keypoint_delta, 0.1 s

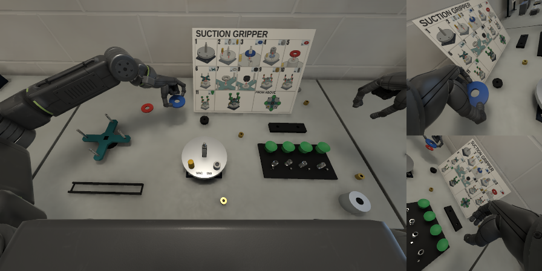R 403 273 253, 1 100 0, -42 0 91, 28, tips 12 19 105, 20 59 105, 5 59 105, -8 34 55, -18 33 50. L -91 382 389, 29 93 -23, -60 0 -80, 32, tips 13 -9 93, 13 -69 92, 5 -38 53, -9 -36 47, -19 -35 43. Base. Head 0 57. Camera 496, 0 84 54, 100 0 0

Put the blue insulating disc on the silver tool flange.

R500500500t500500500i500500500m500501500r500500499l500500499 L533482455491499502485499466t500491499i501508498m500500500r500500500l500500500 B500500500
